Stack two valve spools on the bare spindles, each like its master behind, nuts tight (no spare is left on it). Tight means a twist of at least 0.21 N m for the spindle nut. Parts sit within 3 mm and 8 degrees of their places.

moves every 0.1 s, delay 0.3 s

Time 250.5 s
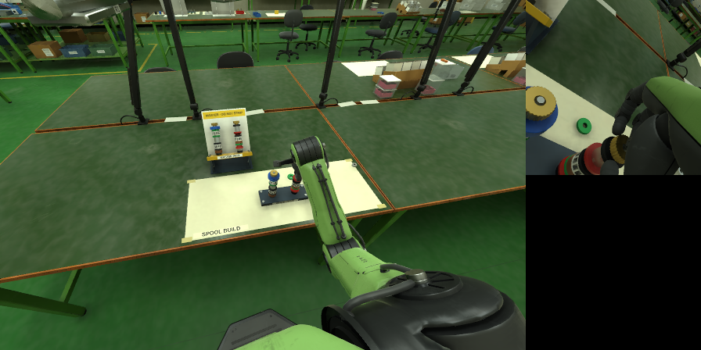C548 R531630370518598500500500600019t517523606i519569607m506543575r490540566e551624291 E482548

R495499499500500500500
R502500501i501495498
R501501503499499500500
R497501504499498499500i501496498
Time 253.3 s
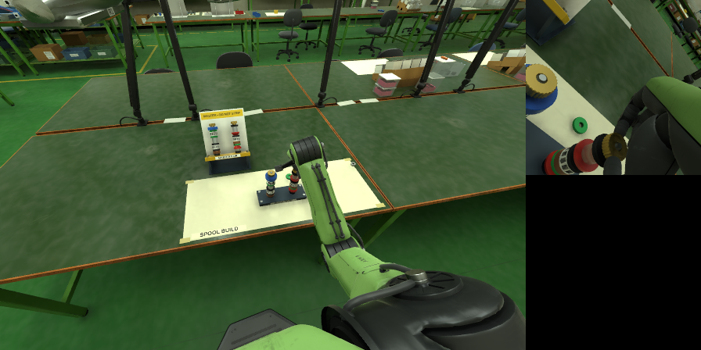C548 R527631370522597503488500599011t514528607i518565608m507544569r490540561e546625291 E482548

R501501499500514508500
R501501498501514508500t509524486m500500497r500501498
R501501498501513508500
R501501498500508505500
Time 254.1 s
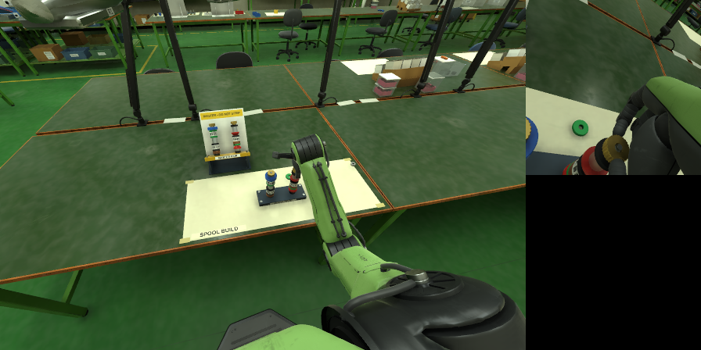C548 R526631369500600500521500598011t510529607i519565608m507544563r490541557e547625291 E482548

Rt500500499i500499500m500499500r500499501
Rt500498500i500501500
R502499498500502500500t500499500
R503488497500502500500t500498500i500501500
R505475494500503500500t500497500i500502500
R512470483501506499500t501491500i498509499m500500504r500499503
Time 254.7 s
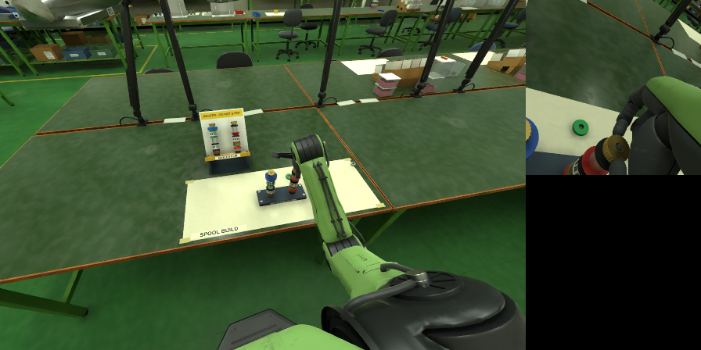C548 R526630369500600500522500598012t510528607i519566608m507544563r490541557e547625291 E482548

R519472472504509499500t504496500i498504500m500500506r500499506
R523476467508507497500t504490502i497510501m500499507
R524479468512503495500t502488509i498509509m500500506r500500505
R523486469512503495500t501489509m500500505r500500504
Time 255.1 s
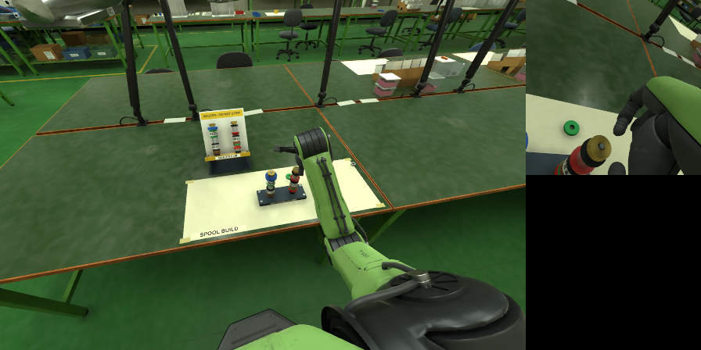C548 R530621364501600501529498596021t510522607i518572608m507543565r490541558e552623292 E482548

R520494471509504497500i499507507m500501504
R513504480503504499500
R506511491498503500500t500499501
R501509498497502500500t501499501
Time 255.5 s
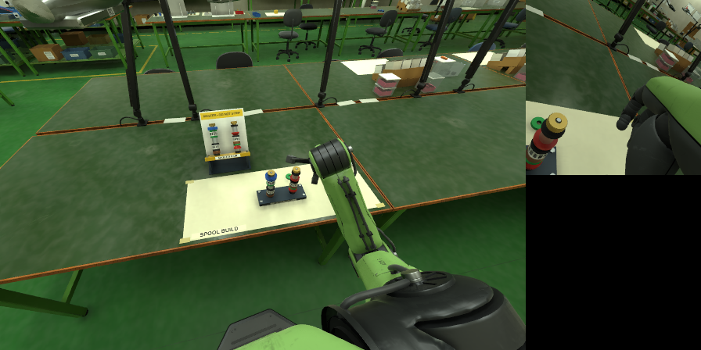C548 R539613352506598516534483592037t513511614i516582615m507543572r490540564e565623285 E482548

R500504500498501500500
hold
hold
hold
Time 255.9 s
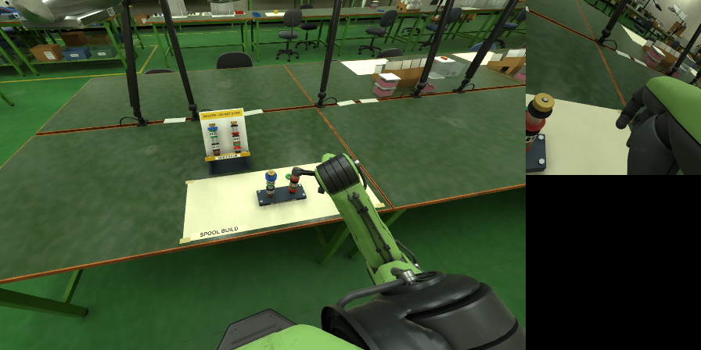C548 R543616347508598517538481590041t514508617i515586618m507544574r490540566e571622279 E482548

hold
hold
hold
hold
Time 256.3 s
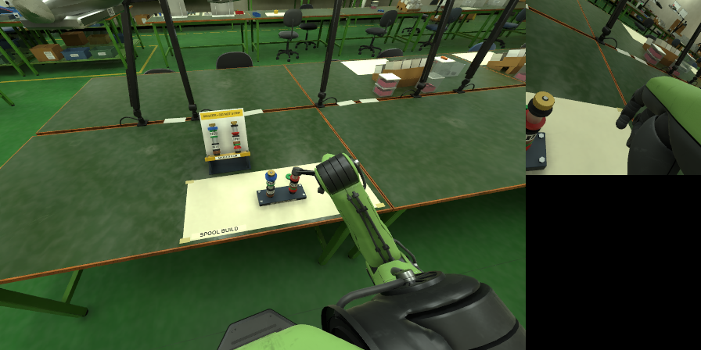C548 R543616347508598517539482590042t515508617i515586618m507544574r490540566e571622280 E482548

hold
hold
hold
hold
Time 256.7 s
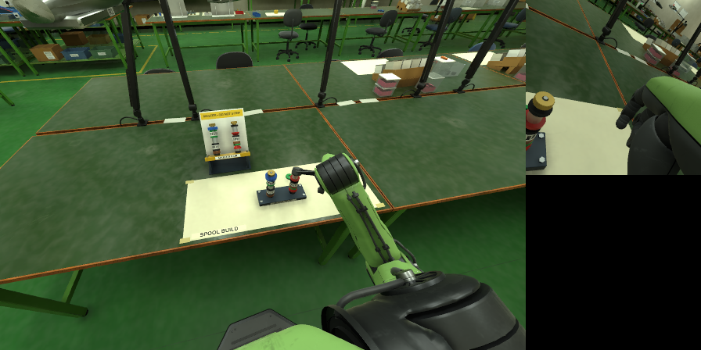C548 R543616347508598517539482590042t515508617i515586618m507544574r490540566e571622280 E482548

hold
hold
hold
hold
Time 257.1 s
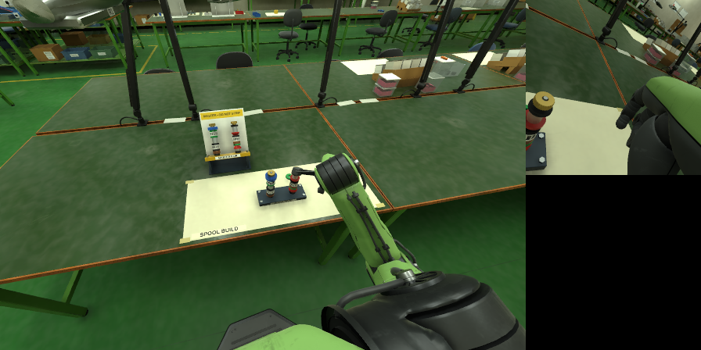C548 R543616347508598517539482590042t515508617i515586618m507544574r490540566e571622280 E482548

done
